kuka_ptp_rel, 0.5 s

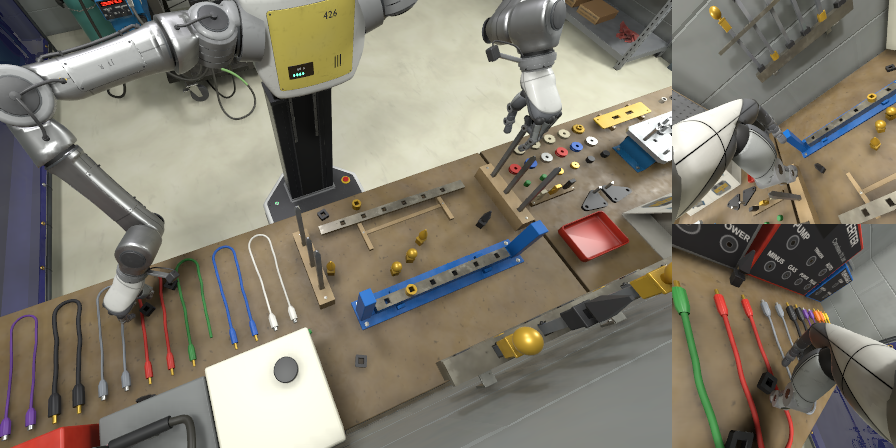R joints 69 91 -121 108 34 -55 119, 478 -648 855, -17 -12 -98, 57 -82 0, 27, tips 14 21 134, 16 81 136, 7 47 80, -11 44 71. L joints 112 97 -113 140 63 -56 74, 541 332 1148, 0 0 -100, -100 0 0, 24, tips 14 -22 134, 16 -79 135, 7 -47 80, -11 -44 71. Torso joints 762. Base. Camera 881 -251 1727, -44 18 -88, 38 93 0

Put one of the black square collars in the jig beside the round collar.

R: PTP_REL {A1 -1.48, A2 -1.03, A3 0.16, A4 -0.97, A5 -0.98, A6 0.59, A7 1.33}
R: GRIP(27.2)
L: GRIP(24.3)
